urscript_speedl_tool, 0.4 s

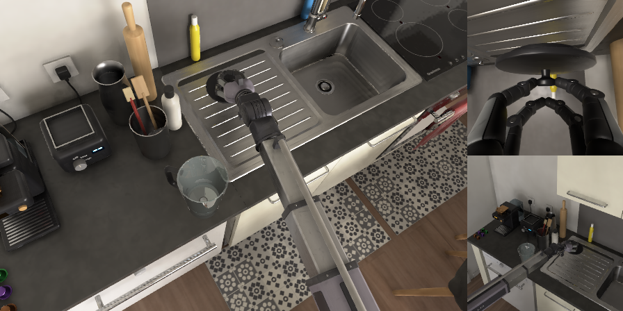R 43 846 728, -30 44 85, -94 0 -34, 25, tips 18 -19 146, 18 22 146, -18 5 145, -18 -5 145. Camera 999, 7 89 46, 100 -7 0

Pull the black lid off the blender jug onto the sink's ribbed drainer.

speedl(in_tool([0.092, 0.000, 0.044, 0.00, 0.00, 0.00]), a=5)
rq_move(235)
set_thumb([0.000, 0.000, 0.000])
set_index([0.000, 0.000, 0.000])
set_middle([0.000, 0.000, 0.000])
set_ring([0.000, 0.000, 0.000])
